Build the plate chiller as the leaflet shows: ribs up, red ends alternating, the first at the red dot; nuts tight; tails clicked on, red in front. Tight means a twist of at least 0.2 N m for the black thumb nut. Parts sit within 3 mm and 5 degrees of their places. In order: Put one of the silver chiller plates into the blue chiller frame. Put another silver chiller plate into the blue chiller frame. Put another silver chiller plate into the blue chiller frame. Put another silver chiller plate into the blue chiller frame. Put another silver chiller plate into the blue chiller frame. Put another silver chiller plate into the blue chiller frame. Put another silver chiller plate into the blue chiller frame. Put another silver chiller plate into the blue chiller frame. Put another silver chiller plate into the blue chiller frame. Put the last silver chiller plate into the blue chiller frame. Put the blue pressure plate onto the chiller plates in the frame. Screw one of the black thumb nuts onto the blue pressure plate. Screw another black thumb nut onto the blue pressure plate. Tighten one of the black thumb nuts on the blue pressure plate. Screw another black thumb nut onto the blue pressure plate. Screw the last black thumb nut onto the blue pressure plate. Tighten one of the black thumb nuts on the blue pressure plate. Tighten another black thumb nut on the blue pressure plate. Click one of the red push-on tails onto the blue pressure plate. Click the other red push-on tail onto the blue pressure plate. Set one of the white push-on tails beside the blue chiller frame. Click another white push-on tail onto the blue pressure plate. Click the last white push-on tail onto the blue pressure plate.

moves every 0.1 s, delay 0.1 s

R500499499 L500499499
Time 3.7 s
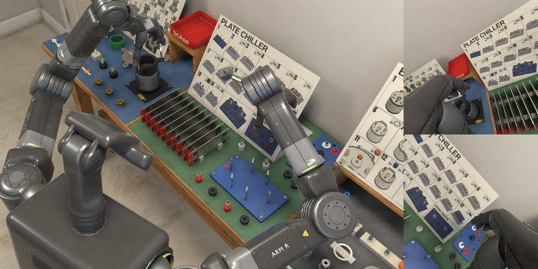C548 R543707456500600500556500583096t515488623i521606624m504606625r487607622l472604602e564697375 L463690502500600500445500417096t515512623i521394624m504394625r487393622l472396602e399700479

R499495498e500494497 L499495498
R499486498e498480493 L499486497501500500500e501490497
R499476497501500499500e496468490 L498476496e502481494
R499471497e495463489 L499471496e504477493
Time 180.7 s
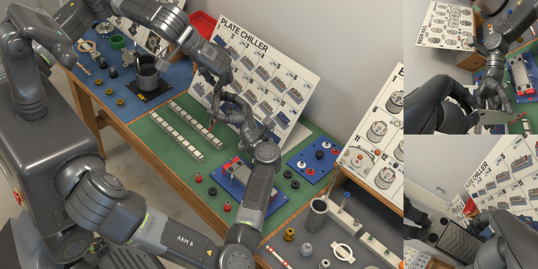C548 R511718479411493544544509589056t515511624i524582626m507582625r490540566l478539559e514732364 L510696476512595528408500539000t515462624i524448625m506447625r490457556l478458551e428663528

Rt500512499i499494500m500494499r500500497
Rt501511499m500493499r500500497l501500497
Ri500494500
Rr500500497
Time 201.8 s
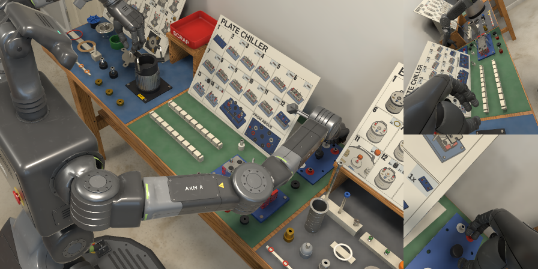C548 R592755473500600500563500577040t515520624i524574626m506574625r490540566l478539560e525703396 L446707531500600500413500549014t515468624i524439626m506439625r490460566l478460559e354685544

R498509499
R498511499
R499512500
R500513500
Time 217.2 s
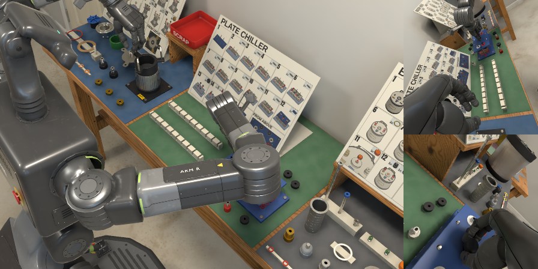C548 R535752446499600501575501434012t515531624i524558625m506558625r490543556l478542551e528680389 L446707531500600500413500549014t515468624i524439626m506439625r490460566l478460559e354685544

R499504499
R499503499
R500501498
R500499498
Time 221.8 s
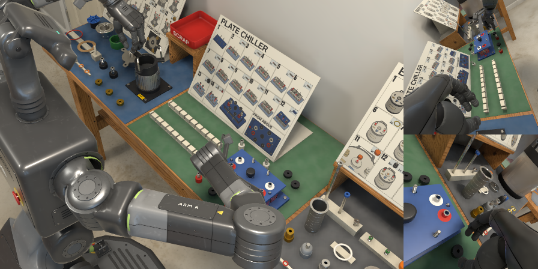C548 R530758417500600500594500467037t515521624i524573625m506573625r490540566l479539560e525681354 L446707531500600500413500549014t515468624i524439626m506439625r490460566l478460559e354685545

hold
R500500500
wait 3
R499508498
R499516498
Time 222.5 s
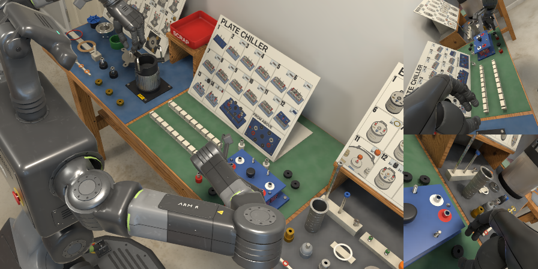C548 R530759417500600500594500467037t515521624i524573625m506573625r490540566l479539560e525682355 L446707531500600500413500549014t515468624i524439626m506439625r490460566l478460559e354685545

R498519498
R499516500
R499513500
R500510500
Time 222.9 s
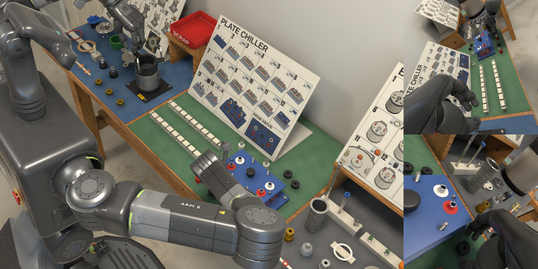C548 R530766417500600500594500467037t515521624i524573625m506573625r490540566l479539560e526685357 L446707531500600500413500549014t515468624i524439626m506439625r490460566l478460559e354685545

R499506499e501499505
R500503499e501497503
Re501500503
R500500499499501500500
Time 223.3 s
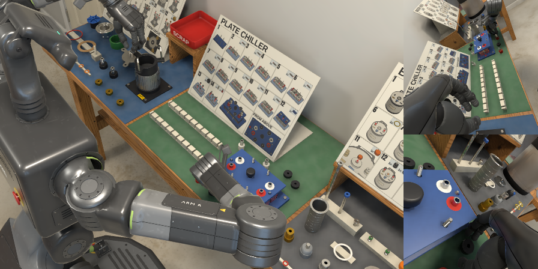C548 R530768417500600500594500467037t515521624i524573625m506573625r490540566l479539560e526685358 L446707531500600500413500549014t515468624i524439626m506439625r490460566l478460559e354685545

hold
R499499500500500500500
Rt500503500i500497500m500497500
Rt500505500i500495500m500495500
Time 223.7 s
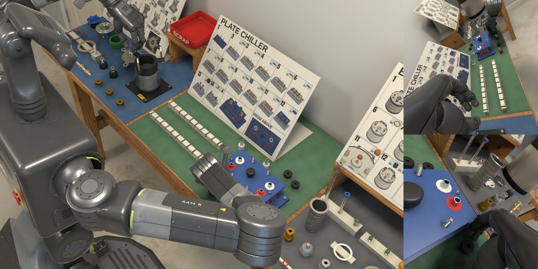C548 R530768417500600500594500466037t515521624i524572625m506573625r490540566l479539560e526685358 L446707531500600500413500549014t515468624i524439626m506439625r490460566l478460559e354685545

Rt500505500i500495500
Rt500505500i500495500m500495500
Rt500504500i500495500m500495500
Rt500504500i500495500m500495500
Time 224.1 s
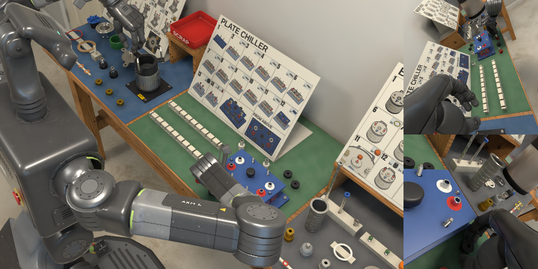C548 R530768417500600500594500466024t515527624i524566625m506566625r490540566l479539560e526685358 L446707531500600500413500549014t515468624i524439626m506439625r490460566l478460559e354685545

Rt500504500i500495500m500495500
Rt500499500m500495500
R500500499t500504499i499498499m500498499
Rt501511497i499496498m500496498r500500498l500500498
Rt502519495i499494498m500495497r500500497
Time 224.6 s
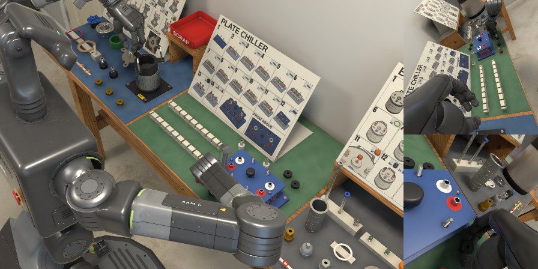C548 R530768417500600500594500466020t515527625i524563625m506563626r490540566l479539560e526685358 L446707531500600500413500549014t515468624i524439626m506439625r490460566l478460559e354685545

Rt501518495i499493498m500494497l501500497
Rt501517495i499491498m500492497r500500497
Rr500500497l501501497
hold
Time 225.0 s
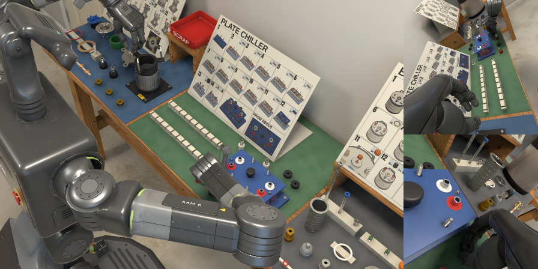C548 R530768417500600500594500466018t515530624i524563625m506563625r491540562l480539557e526685358 L446707531500600500413500549014t515468624i524439626m506439625r490460566l478460559e354685545

Rr500500497l500500498
Rr499500497l500500498
hold
R500497500
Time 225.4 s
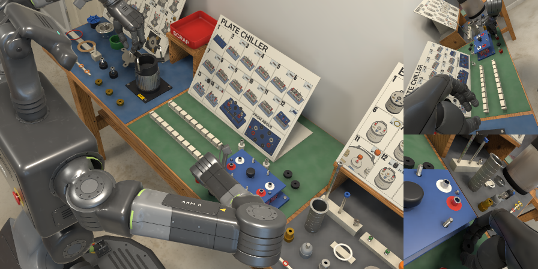C548 R530768417500600500594500466018t515530624i524562626m506563625r490540559l479540553e526685358 L446707531500600500413500549014t515468624i524439626m506439625r490460566l478460559e354685545

R500484500r500501498l500501498
R500468500
R499453501
R498446501500498500500e494477488
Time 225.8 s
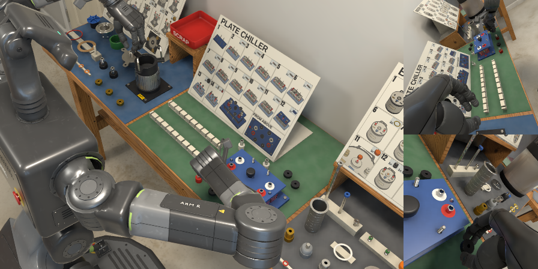C548 R530757417500600500594500466018t515530624i524562626m506563625r490541557l479541552e525681355 L446707531500600500413500549014t515468624i524439626m506439625r490460566l478460559e354685545

R499453501500492500500t502517495r500502499l500501499e493478484
R500465502500486500500
R501481502499482500500
R501492503500481500500
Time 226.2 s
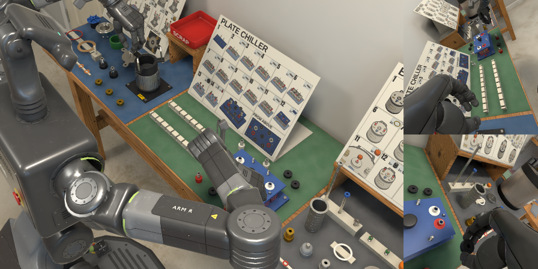C548 R530742418500600500599500483018t515530624i524562626m506563625r490542556l478541551e522675348 L446707531500600500413500549014t515468624i524439626m506439625r490460566l478460559e354686545

R500499503500480500500
R500500504500479500500
R501499504500479500500
R501499504501480500500
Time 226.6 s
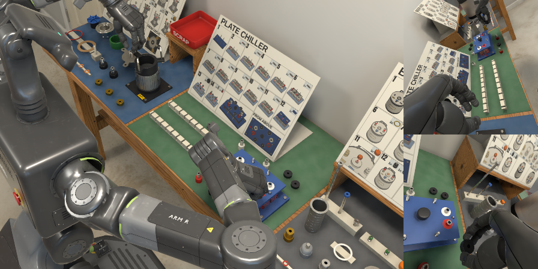C548 R530742420500600499599500513018t515530624i524562626m506563625r490542556l478541551e519677340 L446707531500600500413500549014t515468624i524439626m506439625r490460566l478460559e354686545

R501499503501480500500e490504482
R501500503500480500500
R501500503500479500500
R500501504500479500500
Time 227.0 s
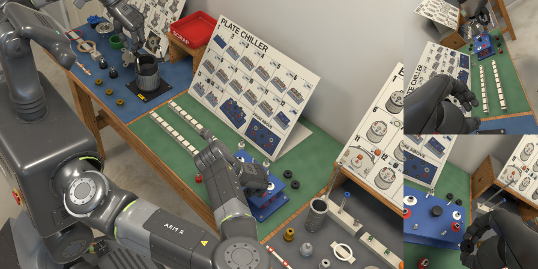C548 R530742421500600499591500541018t515530624i524562626m506563625r490542556l478541551e515679333 L446707531500600500413500549014t515468624i524439626m506439625r490460566l478460559e354685545

R501499505501480500500
R501499505501480500500
R501499504500480500500
R500499504500479500500
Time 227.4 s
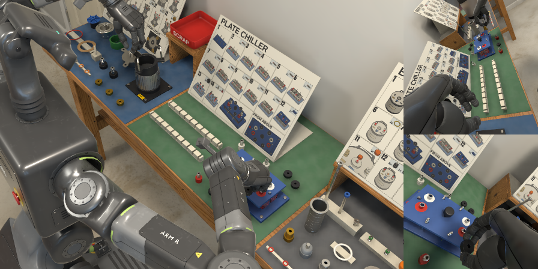C548 R531742423500600500576500566018t515530624i524562626m506563625r490542556l478541551e512681329 L446707531500600500413500549014t515468624i524439626m506439625r490460566l478460559e354685545

R500499504501479500500
R500499504501480500500
R500499504500480500500
R500499504500479500500e500496500 Le499500500
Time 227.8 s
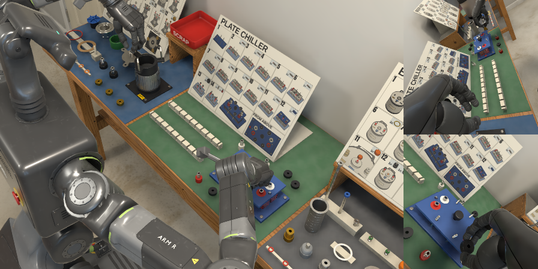C548 R531742425500600500553500585018t515530624i524562626m506563625r490542556l478541551e511681327 L446707531500600500413500549014t515468624i524439626m506439625r490460566l478460559e354685545

R501499504500479500500
R501499504500479500500
R500500504500479500500t503517495r499501500
R500500504500479500500
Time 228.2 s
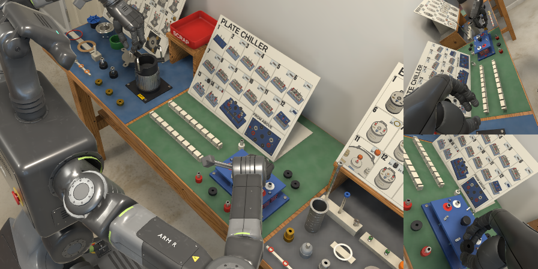C548 R531742427500600500526500597018t515530624i524562626m506563625r490543556l478541551e511680328 L446707531500600500413500549014t515468624i524439626m506439625r490460566l478460559e354685544

R500500505500480500500
R500499505500480500500
R500498505500479500500
R501499504500479500500
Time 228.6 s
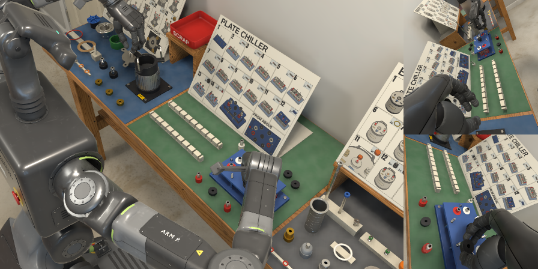C548 R531742429500600500497500600018t516530624i524562626m506563625r490543556l478542551e514679332 L446707531500600500413500549014t515468624i524439626m506439625r490460566l478460559e354685544

R501499504500479500500
R500500504500479500500e509497513
R500499504500480500500e509496516
R500499504500480500500
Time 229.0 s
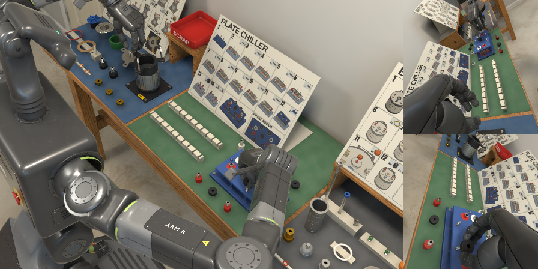C548 R532742431500600500468500595018t516530624i524562626m506563625r490543556l478542551e518679338 L446707531500600500413500549014t515468624i524439626m506439625r490460566l478460559e354685545

R500499505500479500500
R500500504500479500500
R500501504500481500500
R500504503500484500500
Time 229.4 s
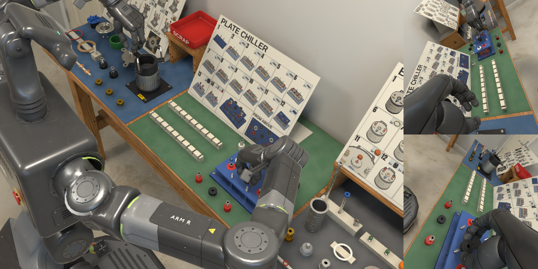C548 R532742433500600500442500581018t516530624i524562626m506563625r490543556l478542551e521679345 L446707531500600500413500549014t515468624i524439626m506439625r490460566l478460559e354685545

R500509502500491500500
R500513500500497500500
R499510499
R500505499
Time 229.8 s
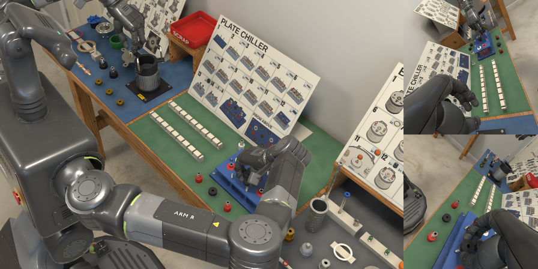C548 R532746433500600500435500576018t516530624i524562626m506563625r490543556l478542551e523681348 L446707531500600500413500549014t515468624i524439626m506439625r490460566l478460559e354685545

hold
hold
hold
hold
Re500508499
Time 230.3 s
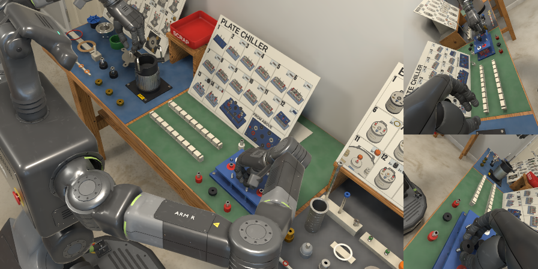C548 R532747433500600500435500576018t516530624i524562626m506563625r490543556l478542551e523681348 L446707531500600500413500549014t515468624i524439626m506439625r490460566l478460559e354685545

Re499517496
Re499522496
Re499521498
Re499519499
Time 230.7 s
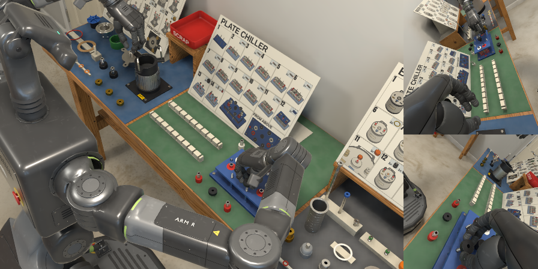C548 R532747433500600500435500576018t516530624i524562626m506563625r490543556l478542551e522689347 L446707531500600500413500549014t515468624i524439626m506439625r490460566l478460559e354685545

Re498518498
Re498519499
Re498519500
R499499500500499500500e498520502
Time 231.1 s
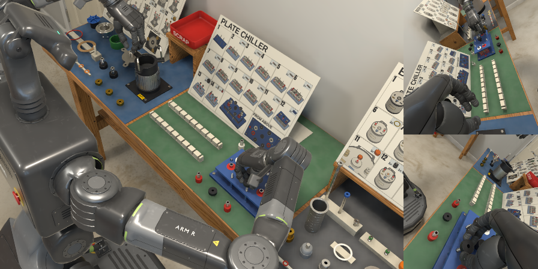C548 R532747433500600500435500576018t516530624i524562626m506563625r490543556l478542551e522696346 L446707531500600500413500549014t515468624i524439626m506439625r490460566l478460559e354685545

Rt500514496i498492497m499493497e497521502
Rt500511497i499494498m499494498e497521503
Re496521502
Re496522504
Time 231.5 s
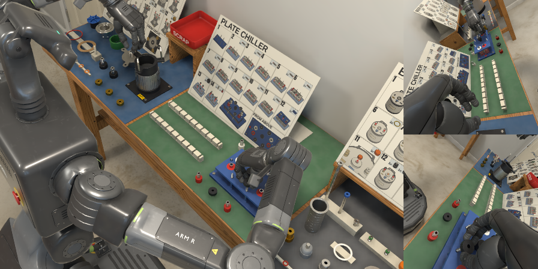C548 R532747433500600500435500576018t515530624i524562625m506563625r490543556l478542551e520705347 L446707531500600500413500549014t515468624i524439626m506439625r490460566l478460559e354685545

Re495523505
Re495525507
Re494525508
Re495521508
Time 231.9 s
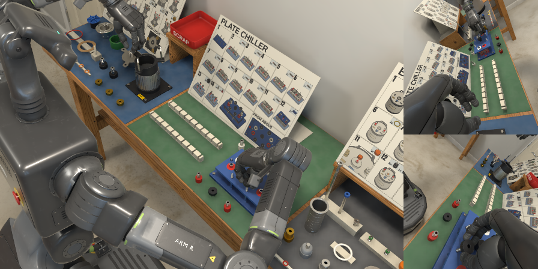C548 R532747433500600500435500576018t515530624i524562625m506563625r490543556l478542551e518715350 L446707531500600500413500549014t515468624i524439626m506439625r490460566l478460559e354685545

hold
hold
hold
hold
R499500499
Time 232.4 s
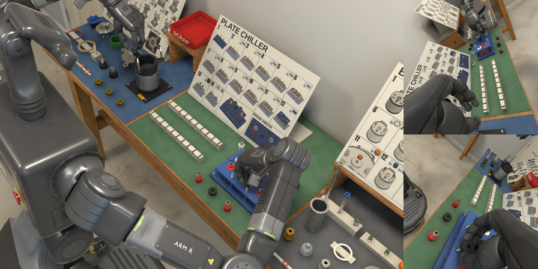C548 R532747433500600500435500576018t515530624i524562625m506563625r490543556l478542551e518718351 L446707531500600500413500549014t515468624i524439626m506439625r490460566l478460559e354685545

R499501499501500498500
R499501498502500496500
R499501498
R499502499
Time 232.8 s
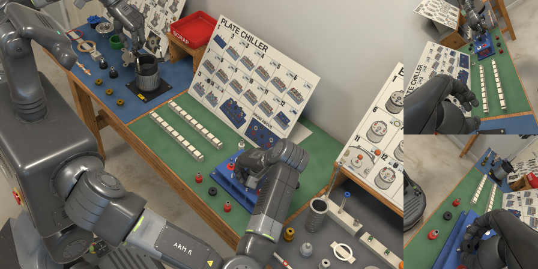C548 R532748433503600501435501576018t515530624i524562625m506563625r490543556l478542551e517718349 L446707531500600500413500549014t515468624i524439626m506439625r490460566l478460559e354685545

R499504500
R499504500
R499505499
R500505499
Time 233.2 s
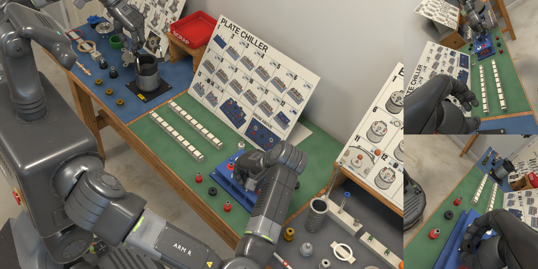C548 R532750433503600501435501576018t515529624i524562625m506563625r490543556l478542551e517718349 L446707531500600500413500549014t515468624i524439626m506439625r490460566l478460559e354685545

R500506499
R500505499
R499504499
R499502499
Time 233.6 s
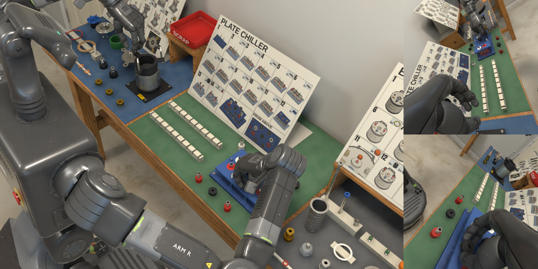C548 R532752433503600501435501576018t515530624i524562625m506563626r490543556l478542551e516719349 L446707531500600500413500549014t515468624i524439626m506439625r490460566l478460559e354685545

hold
R500500500
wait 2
R497500498499501502500t501509498i499496499m500496498
R494499496499501503500t500503500i500499500m500499500
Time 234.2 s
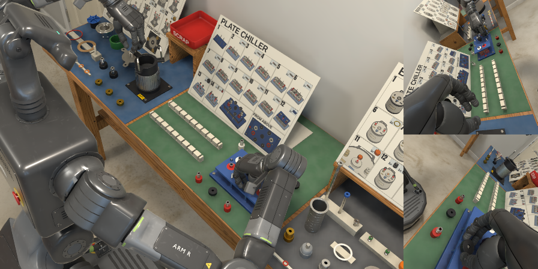C548 R531752433502600501435501576018t515529624i524562625m505563625r490543556l478542551e516719349 L446707531500600500413500549014t515468624i524439626m506439625r490460566l478460559e354685545

R491499493499500503500t500499500i500501500m500501500
R490499491t501499500i500503500m500501500
R495499488t501498499i500504500m500501499
R504499488t501497500i500504500m500502500
